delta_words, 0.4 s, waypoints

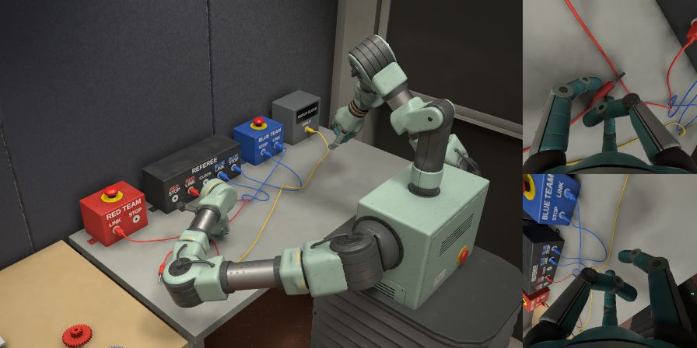R 236 857 1591, -36 87 34, 63 50 -59, 33, tips 0 28 102, 20 11 146, -19 12 147. L -151 1007 1308, -20 85 49, -31 -53 79, 33, tips 0 -28 103, 19 -12 146, -20 -12 146. Base. Camera 1027, 0 53 85, 100 -1 0

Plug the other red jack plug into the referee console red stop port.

R right 0 tipaway 0 close 1i499499499m500500500 L right 1 down 2 near 1 tipaway 0 close 11t500500500i493505501m507505501 B500500500
